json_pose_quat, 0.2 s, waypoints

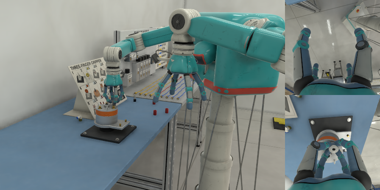R 457 -172 143, -3 0 -100, -13 99 0, 18, tips 0 -13 122, 17 0 123, 0 18 122, -13 0 122. L 338 364 304, 0 0 -100, 0 -100 0, 126, tips 0 73 123, 73 0 123, 0 -73 123, -73 0 123. Base. Camera 637 1144 536, -22 -94 -26, -97 22 3
{"right": {"position": [0.457, -0.172, 0.143], "rotation": [0.013, 0.065, -0.998, 0.000], "gripper": 0.018, "thumb": [0.000, -0.013, 0.122], "index": [0.017, 0.000, 0.123], "middle": [0.000, 0.018, 0.122], "ring": [-0.013, 0.000, 0.122]}, "left": {"position": [0.338, 0.364, 0.304], "rotation": [0.000, 1.000, 0.000, -0.001], "gripper": 0.126, "thumb": [0.000, 0.073, 0.123], "index": [0.073, 0.000, 0.123], "middle": [0.000, -0.073, 0.123], "ring": [-0.073, 0.000, 0.123]}, "base": [0.000, 0.000, 0.000]}

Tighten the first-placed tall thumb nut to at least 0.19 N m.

{"right": {"position": [0.457, -0.168, 0.145], "rotation": [0.012, -0.197, -0.980, -0.001], "gripper": 0.003, "thumb": [0.000, 0.009, 0.107], "index": [-0.017, 0.000, 0.097], "middle": [0.001, -0.015, 0.099], "ring": [0.017, 0.000, 0.099]}, "left": {"position": [0.338, 0.365, 0.304]}}
